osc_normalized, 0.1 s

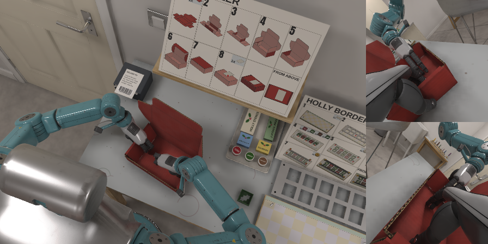R 359 -113 876, 6 0 -100, 14 99 0, 82, tips 14 -1 125, 21 96 125, 4 95 125. L 394 32 886, 0 -1 -100, 14 99 -1, 34, tips 15 -34 124, 21 -82 125, 4 -82 125. Base. Camera 23 -333 2281, 35 17 -92, 44 -90 0

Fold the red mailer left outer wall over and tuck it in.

[0.000, 0.000, 0.000, 0.000, 0.000, 0.000, -0.72, 0.000, 0.000, 0.000, 0.000, 0.000, 0.000, 0.000, 0.000, 0.000, 0.000, 0.000, 0.000, 0.000, 0.000, 0.000, 0.66, 0.003, -0.008, -0.003, 0.000, 0.008, -0.001, 0.000, 0.010, 0.000, 0.000, 0.000, 0.000]
